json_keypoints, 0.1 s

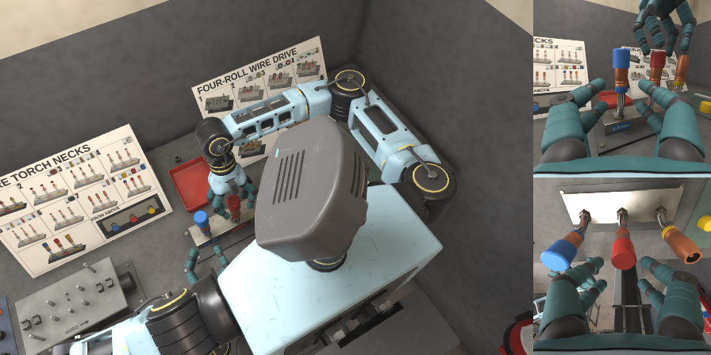R 337 37 201, -26 1 -97, -3 -100 0, 47, tips 18 -32 131, 19 32 131, -19 31 132, -19 -31 131. L 290 151 120, 90 -38 22, -39 -92 0, 42, tips 19 29 131, 19 -30 132, -19 -29 131, -19 29 131. Base. Camera -88 165 1079, 45 -23 -86, -49 -87 -2
{"right": {"points": [367.5, 36.4, 317.2, 337.8, 71.0, 201.3, 335.6, 3.9, 201.2], "thumb": [18.2, -31.5, 131.2], "index": [18.6, 31.8, 130.8], "middle": [-18.6, 31.0, 131.6], "ring": [-18.6, -30.7, 131.0]}, "left": {"points": [182.3, 197.0, 93.3, 278.0, 122.8, 119.6, 302.2, 180.1, 119.5], "thumb": [18.6, 28.8, 131.1], "index": [18.6, -29.6, 131.5], "middle": [-18.6, -28.6, 131.4], "ring": [-18.6, 28.9, 131.1]}, "base": [0.0, 0.0, 0.000]}

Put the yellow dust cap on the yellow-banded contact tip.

{"right": {"points": [366.8, 16.1, 344.5, 336.8, 50.3, 228.5, 334.7, -16.4, 228.6], "thumb": [18.2, -31.3, 131.2], "index": [18.6, 31.4, 130.8], "middle": [-18.6, 31.2, 131.6], "ring": [-18.6, -31.2, 131.6]}, "left": {"points": [182.2, 197.1, 93.3, 278.0, 122.9, 119.6, 302.1, 180.0, 119.5], "index": [18.6, -29.2, 131.5], "middle": [-18.6, -28.4, 131.1], "ring": [-18.6, 29.2, 131.1]}, "base": [-0.1, 0.0, 0.000]}
